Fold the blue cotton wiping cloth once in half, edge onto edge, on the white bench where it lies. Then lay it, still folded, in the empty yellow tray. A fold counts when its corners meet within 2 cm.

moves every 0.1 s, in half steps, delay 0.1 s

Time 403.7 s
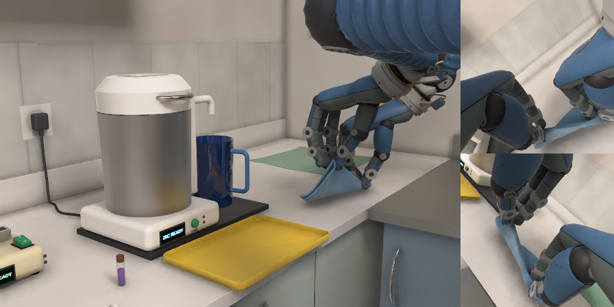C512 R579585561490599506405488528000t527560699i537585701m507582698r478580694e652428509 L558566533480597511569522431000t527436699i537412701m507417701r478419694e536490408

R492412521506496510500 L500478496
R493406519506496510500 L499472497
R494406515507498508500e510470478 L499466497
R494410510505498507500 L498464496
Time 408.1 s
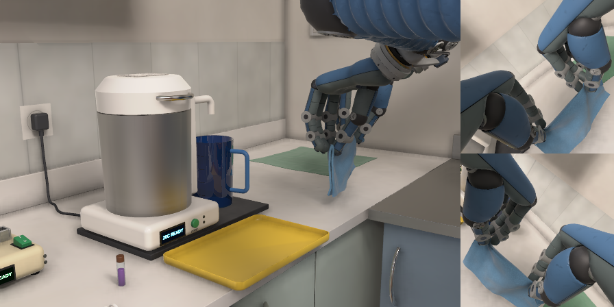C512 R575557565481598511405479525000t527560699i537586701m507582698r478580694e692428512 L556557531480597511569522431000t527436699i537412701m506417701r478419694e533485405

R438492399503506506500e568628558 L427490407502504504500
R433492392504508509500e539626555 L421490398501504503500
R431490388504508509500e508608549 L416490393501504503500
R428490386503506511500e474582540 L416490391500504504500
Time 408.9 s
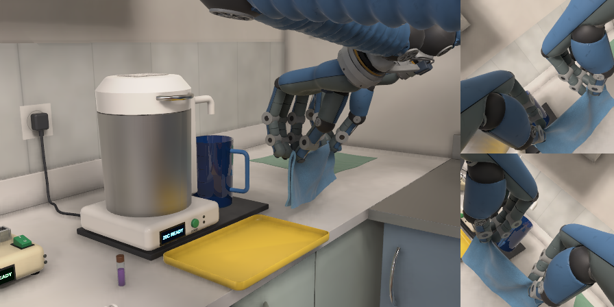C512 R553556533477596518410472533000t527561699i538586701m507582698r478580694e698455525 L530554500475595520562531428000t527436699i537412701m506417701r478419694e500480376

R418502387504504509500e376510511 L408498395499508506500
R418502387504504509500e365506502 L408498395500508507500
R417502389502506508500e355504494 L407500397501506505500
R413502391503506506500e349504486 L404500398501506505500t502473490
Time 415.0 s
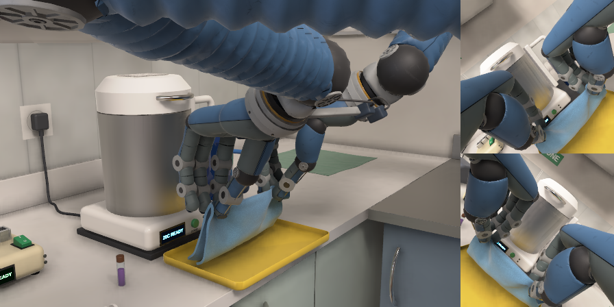C512 R516566481474594522415467541000t526561699i538586701m507582698r478580694e633459518 L491563450474594522554533423000t527436699i537412701m507417701r478419694e477484314

R449488544505500507500e487516499 L447488543
R469496529 L470496527
L486498513505500503500
hold
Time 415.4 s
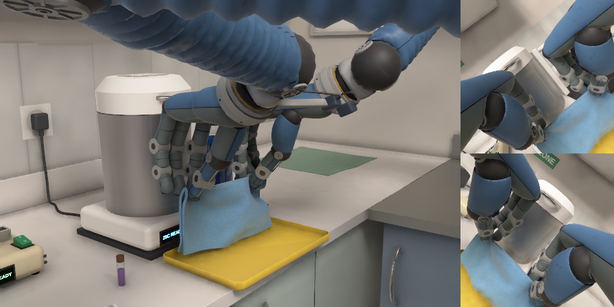C512 R506563489472593525416464540000t526561699i538586701m507582698r478580694e632459517 L480560459471593524553536423000t527436699i537412701m507417701r478419694e477483316

R504498498
hold
hold
hold
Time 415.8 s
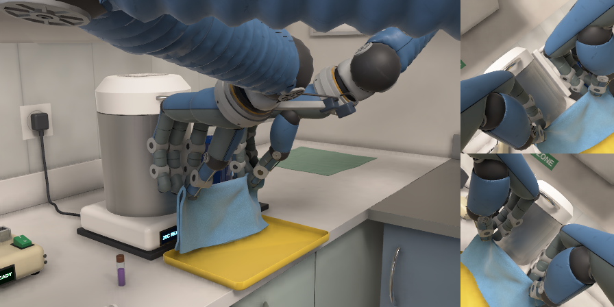C512 R506563489470592525416462539000t526561699i538586701m507582698r478580694e632459518 L480559459470592526553538424000t527436699i537412701m507417701r478419694e477483316

hold
hold
R502496497
hold
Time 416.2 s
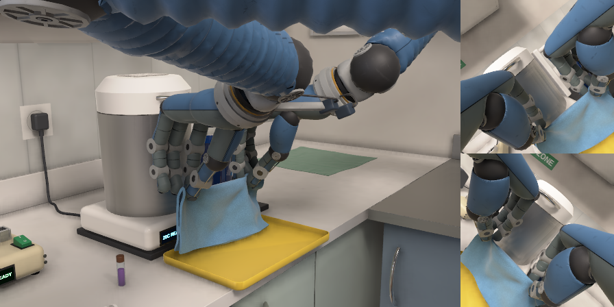C512 R506563489470592525416462539000t526561699i538586701m507582698r478580694e632460518 L480560459470592526553538424000t527436699i537412701m507417701r478419694e477484316

hold
hold
hold
hold
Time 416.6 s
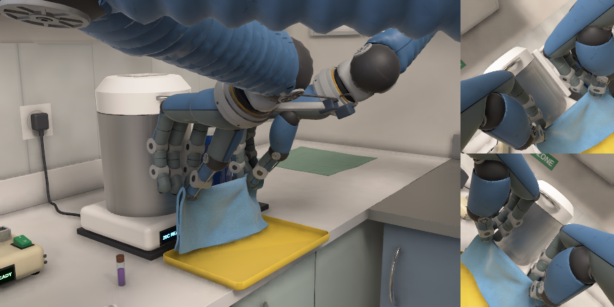C512 R506563489470592525416462539000t526561699i538586701m507582698r478580694e632459517 L480560459470592526553538424000t527436699i537412701m507417701r478419694e477484316

hold
hold
R503486499 L504492498
R504474498498500499500 L504488498498500499500
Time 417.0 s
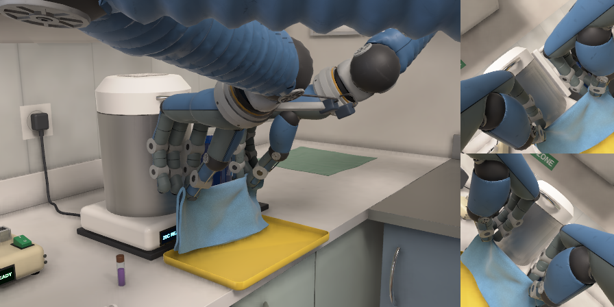C512 R506563489470592525416462539000t526561699i538586701m507582698r478580694e632459517 L480560459470592526553538424000t527436699i537412701m507417701r478419694e477484316

R504464498499500497500 L504484498
R505464499 L504484498498500496500
R504474498499500497500
hold
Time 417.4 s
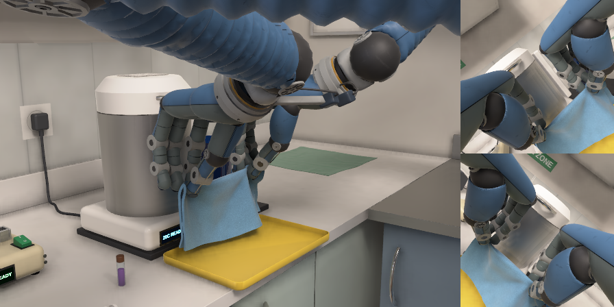C512 R506558489471593525416463540000t526561699i538586701m507582698r478580694e633456517 L481558459471593525553537424000t527436699i537412701m507417701r478419694e477482316

L503496499
hold
hold
hold
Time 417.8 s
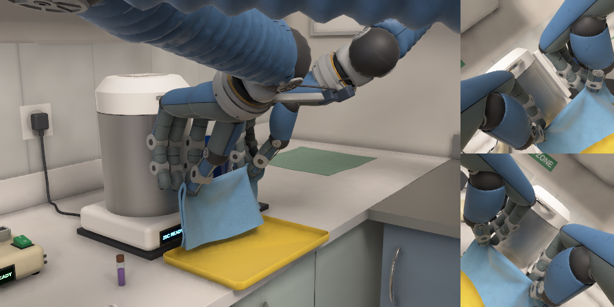C512 R506557489472593524416464540000t526561699i538586701m507582698r478580694e634454516 L481558459472593524553536424000t527436699i537412701m507417701r478419694e478482316

hold
hold
L504496498
R504496500 L504494498
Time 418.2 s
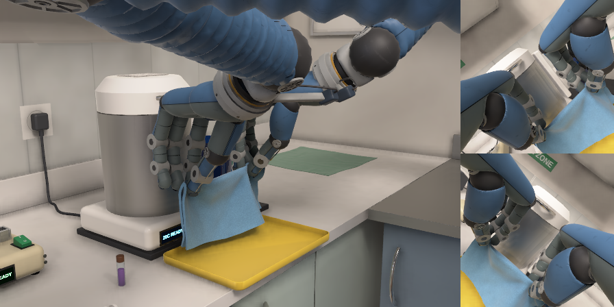C512 R506557489472593524416464540000t526561699i538586701m507582698r478580694e634454516 L481558459472593524553536424000t527436699i537412701m507417701r478419694e478482316

hold
hold
hold
hold
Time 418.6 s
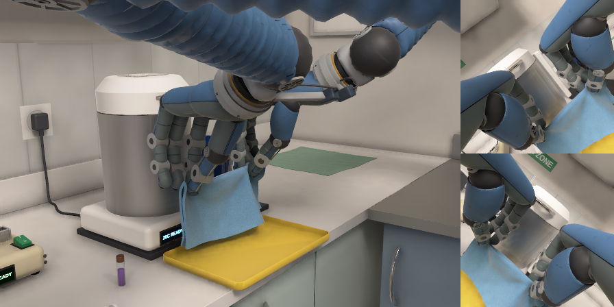C512 R507557489472593524416464540000t526561699i538586701m507582698r478580694e634454516 L481557458472593525553536424000t527436699i537412701m507417701r478419694e478481316

hold
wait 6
R502512497 L500514496
R505524491e485532505 L503528490
R519530479e487532506 L519534476
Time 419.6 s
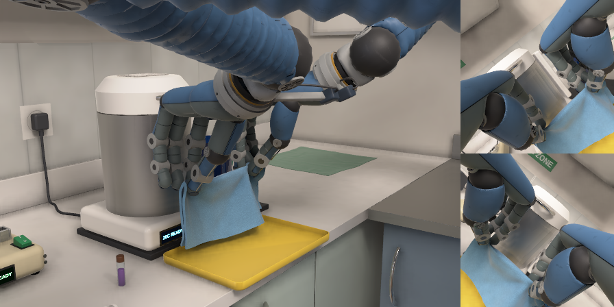C512 R506557489472593524416464540000t526561699i538586701m507582698r478580694e634454516 L481557458472593525553536424000t527436699i537412701m507417701r478419694e478481316

R536524466498500499500 L537526464498500499500
R554520455 L554520455
R559520451498500496500 L559518454497500498500
R553524457498500496500 L552520459
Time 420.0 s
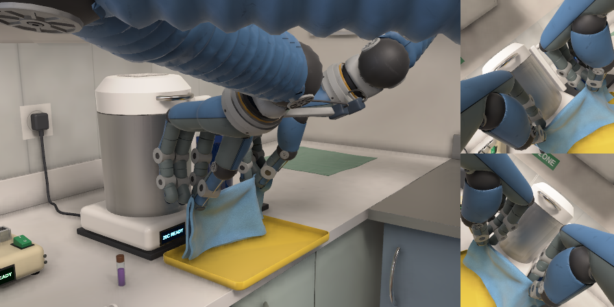C512 R511562484472593524416464540000t526561699i538586701m507582698r478580694e633458517 L485563454472593524554536424000t527436699i537412701m507417701r478419694e477484313

R542524467 L542520467495500497500
R526518478498500496500e495512501 L526514478
Re498510503
hold
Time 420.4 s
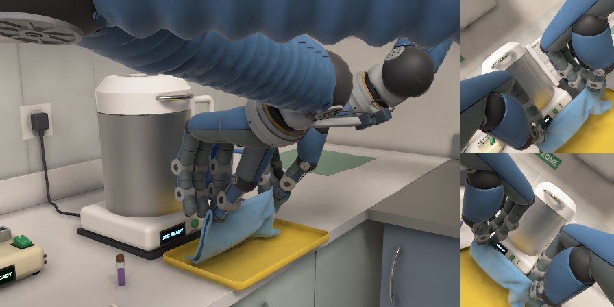C512 R518566478473593523415465540000t526561699i538586701m507582698r478580694e632459518 L492566447473593523554535423000t527436699i537412701m507417701r478419694e477486312

hold
hold
hold
R503476499 L503476499
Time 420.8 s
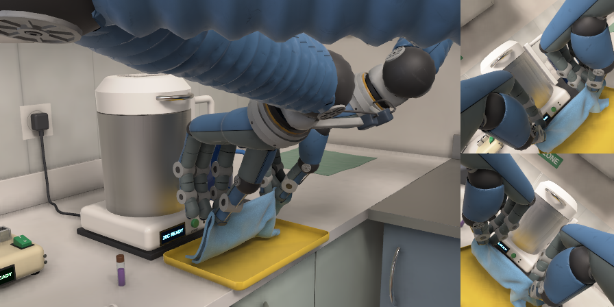C512 R519567477474594522415467540000t526561699i538586701m507582698r478580694e633460518 L493567447474594522554534423000t527436699i537412701m507417701r478419694e477486312

R499454502502500504500 L499454502
R485432510507500508500 L489432510
R468430523512500512500e504478493 L477426519e500466500
R445448542514500515500e492502498 L464444530
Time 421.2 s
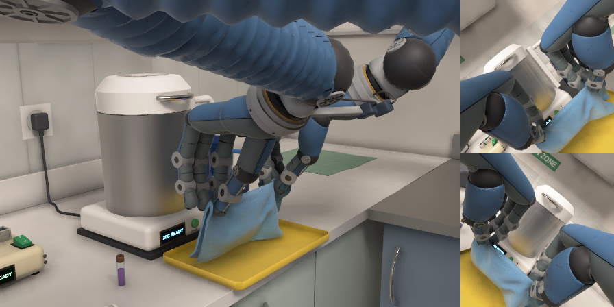C512 R518561478472593523415465540000t526561699i538586701m507582698r478580694e634456517 L492561447473594523554534423000t527436699i537412701m507417701r478419694e477482311

R428472555515500518500e481524501 L457464538
R423492561515500518500e474538501 L459486539502500501500
R429500558515500518500e471546502 L464494537503500502500
R443502546512500516500m501495498e474542501 L474496529
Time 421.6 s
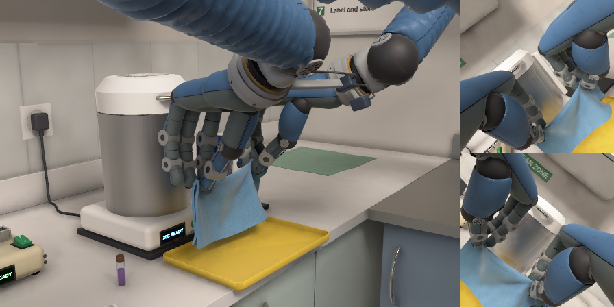C512 R507555486465588531419455537000t526561699i538586701m507582698r478580694e632457516 L486554453474594521554532423000t527436699i537412701m507417701r478419694e478478313

R458500533510500515500 L481496521505500503500
R475500520
L497498505
hold
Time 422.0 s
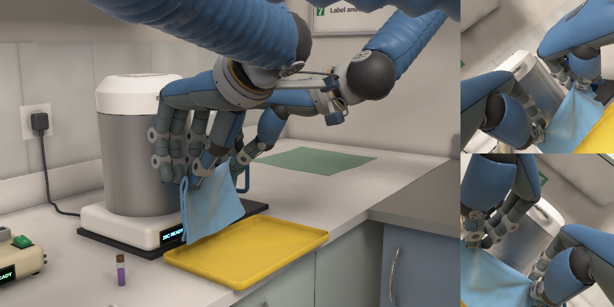C512 R497555494458584536422447534000t527561698i538586701m507582699r478580694e629462516 L481554458473594523554534423000t527436699i537412701m507417701r478419694e478479315

hold
hold
hold
hold
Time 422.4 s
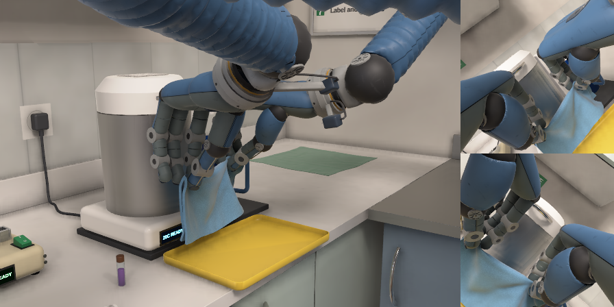C512 R497555494458583536423446534000t527561698i538586701m507582699r478580694e629462517 L481555458473593524554535423000t527436699i537412701m507417701r478419694e478479315

R503496499
hold
hold
hold
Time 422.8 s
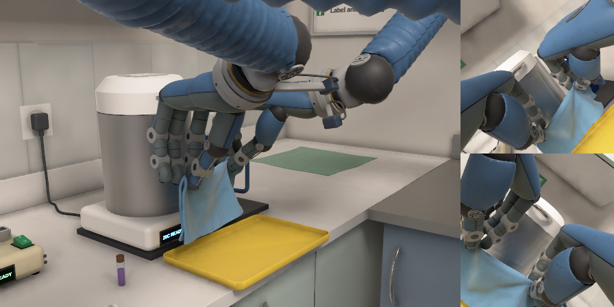C512 R497555494458583536423446534000t527561698i538586701m507582699r478580694e629462517 L481555458473593524554535423000t527436699i537412701m507417701r478419694e478480315

hold
hold
hold
R509510496 L504500498
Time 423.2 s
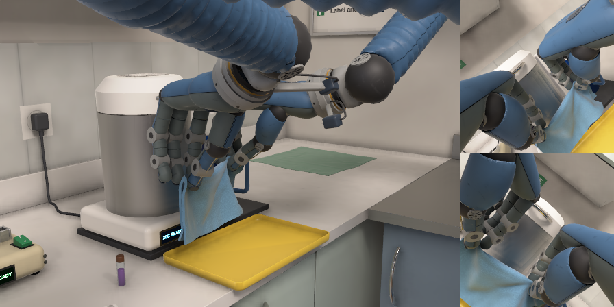C512 R497555494458583536423446534000t527561698i538586701m507582699r478580694e629462517 L481555458473593524554535423000t527436699i537412701m507417701r478419694e478480315

R516522493 L506506497
R524532486 L507516495
R529532482498500499500 L508524493
R535524476496500495500 L511528490
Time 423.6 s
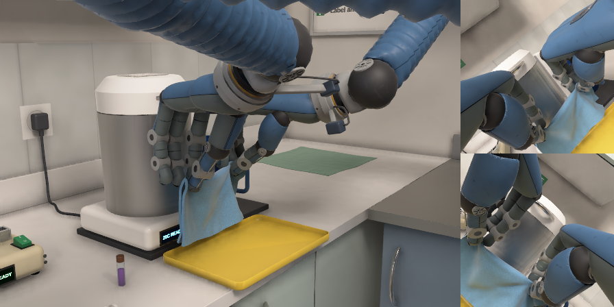C512 R499559493458583536423446534000t527561698i538586701m507582699r478580694e628464517 L482556457473593524554535423000t527436699i537412701m507417701r478419694e478481315

R539514472495500493500e504508505 L513528486
R538506471493500492500e507502504 L513524486
R537504473493500492500e504496500 L512520488
R524502482e499494497 L508512491
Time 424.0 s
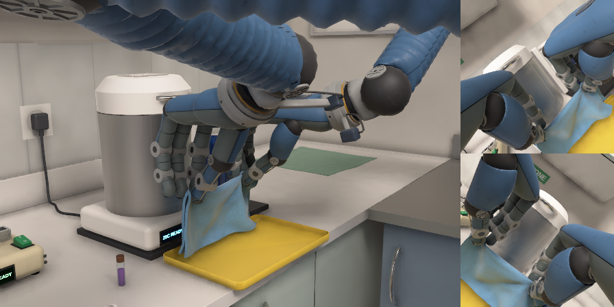C512 R505562488460585533421449535000t527561699i538586701m507582699r478580694e630465518 L483561455473593524554535423000t527436699i537412701m507417701r478419694e477484314

R515500490e498498499 L505506496
hold
hold
hold
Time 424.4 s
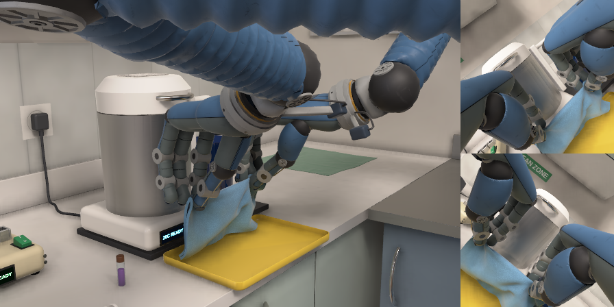C512 R508563486462587532420451536000t527561699i538586701m507582699r478580694e630464518 L483563455473593524554535423000t527436699i537412701m507417701r478419694e477484314

hold
hold
R505492496499494495500 L506490497
R508486493499488490500 L509486496
R512480491497480482500 L513480494498500499500
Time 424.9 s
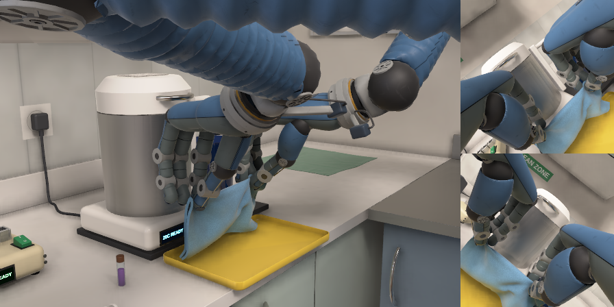C512 R508563486463587532419453535000t527561699i538586701m507582699r478580694e630463518 L484563455473593524554535423000t527436699i537412701m507417701r478419694e477484314

R518476489497474477500 L517476491
R518472489495470474500 L517472491
R517470487493468473500 L517472491498500499500
R514472487492466474500e536436486 L514476492497500498500
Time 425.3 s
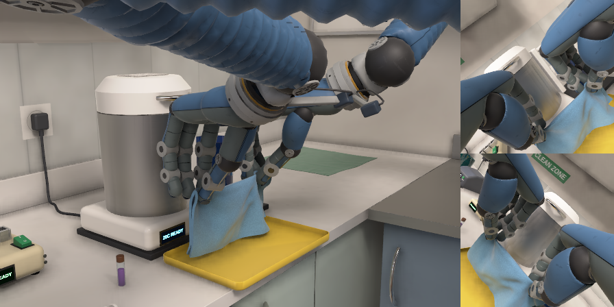C512 R510560484471592525409465523000t527561699i538586701m507582699r478580694e636454517 L486559453473594523554534423000t527436699i537412701m507417701r478419694e477482313

R512476488491464476500e527438481 L514480492
R511482493490464478500e515432470 L513484494
R508484493490464478500e498422452 L515484495498500499500
R508484493490468481500e479416437 L512484495499500497500
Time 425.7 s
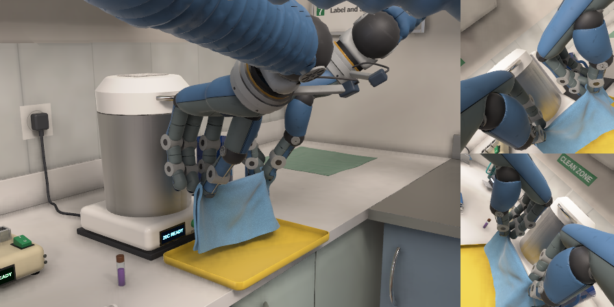C512 R513558482482597514402482502000t527561699i538586701m507581698r478580694e642439512 L488556452474594522554533423000t527436699i537412701m507417701r478419694e478479313

R506488490491472483500 L510486494
R504486493492476486500 L507488495498500499500
R502492492495482488500 L507490495498500499500
R501490498498488492500 L506492497
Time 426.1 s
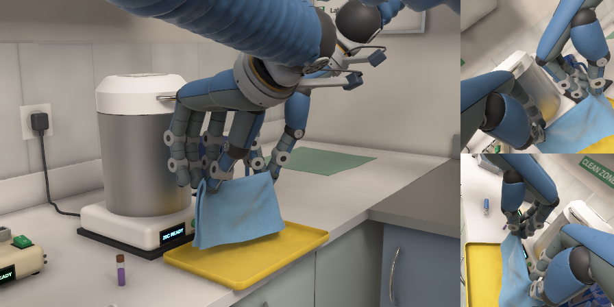C512 R514557480490599506401491486000t527561699i538586701m507581698r478580694e635422496 L490554452475595521555531422000t527436699i537412701m507417701r478419694e478477313

R501486503500492493500e398422322 L506492497
R501486505501492494500e407446342
R505488503500492493500e416466363 L505492499
R505492499501490491500 L506492497
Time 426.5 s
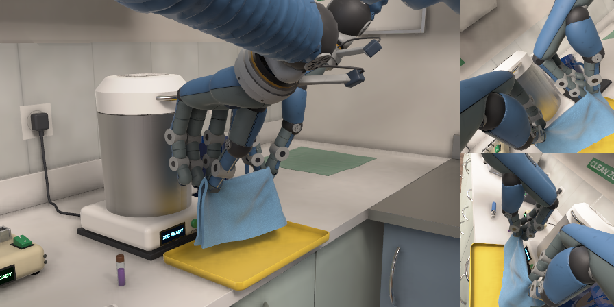C512 R514555480492600504402493480000t527561699i538586701m507581698r478580694e623411473 L490554451476595521555531422000t527436699i537412701m507417701r478419694e478477313

R506496497499488490500 L508492498498500499500
R506498497499490490500 L507492500
hold
hold
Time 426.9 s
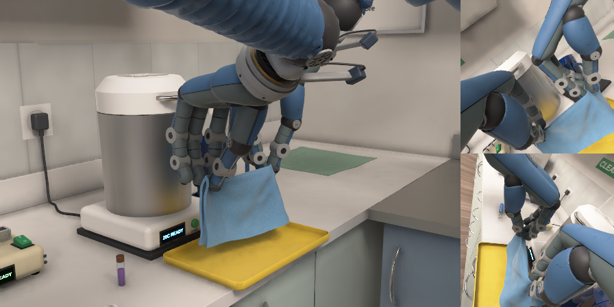C512 R514555479497600502403498474000t527561699i538586701m507581698r478580694e616410462 L490553451476595520555530422000t527436699i537412701m507417701r478419694e478476313

L504496500
hold
hold
hold
hold
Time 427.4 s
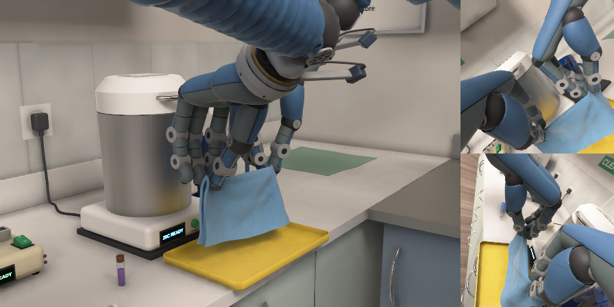C512 R515555480498600502403499475000t527561699i538586701m507581698r478580694e616410461 L491553451476595520555530422000t527436699i537412701m507417701r478419694e478476313

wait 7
R504498505500506504500 L507490504
R506498506499512509500 L510484506499500502500
R508498510498516511500 L513478510498500503500
R508498510498518511500e542518582 L513478510
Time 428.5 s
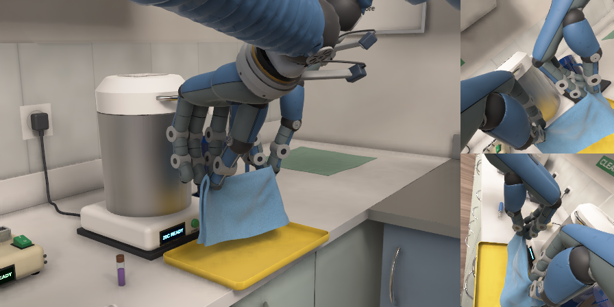C512 R514555480496600503403497477000t527561699i538586701m507581698r478580694e618410464 L491552451476595520555530422000t527436699i537412701m507417701r478419694e478476314

R507498508498516511500e551534606 L513478510496500502500
R514506499496514507500e563554630 L509480508496500502500
R520512493496512502500e573576649 L509480508496500502500
R519506499497512505500e575596650 L509482508
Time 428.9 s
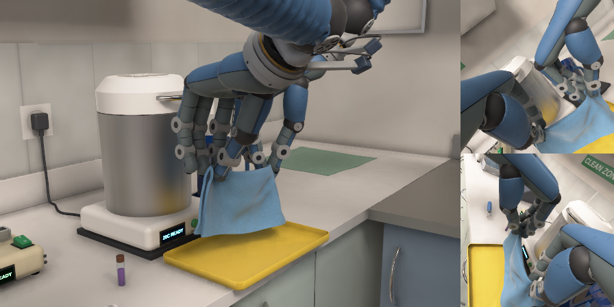C512 R515555481491600503401492488000t527561699i538586701m507581698r478580694e633416489 L492549453475595518555530422000t527436699i537412701m507417701r478419694e479472317

R507496508498514511500e568596630 L512482507496500502500
R505494512499514513500e550582594 L510482506
R504496509497514512500e537574572 L510480506496500502500
R507498508496518514500 L511474509496500502500
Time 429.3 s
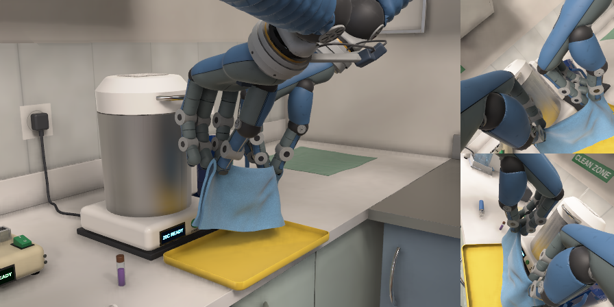C512 R516556483487599504401488497000t527561699i538586701m507581698r478580694e644431508 L494546454473595517554529421000t527436699i537412701m507417701r478419694e480470320

R508500510495526516500 L515468511495500504500
R509502512497530517500 L517464515495500504500
R509500512497528517500 L517466515495500504500e509484533
R507500508498524515500 L516472512495500504500
